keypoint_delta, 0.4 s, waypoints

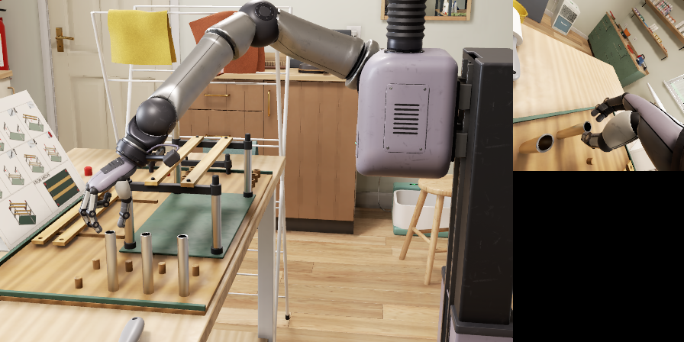R -256 420 1149, 0 100 0, -90 0 -44, 28, tips 13 19 105, 20 60 105, 5 60 105, -8 34 56. Base. Camera 556, 0 27 96, 100 0 0

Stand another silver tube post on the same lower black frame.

R500526501496501497504501501t500500500i501501500m500500500r500500500 B500500500
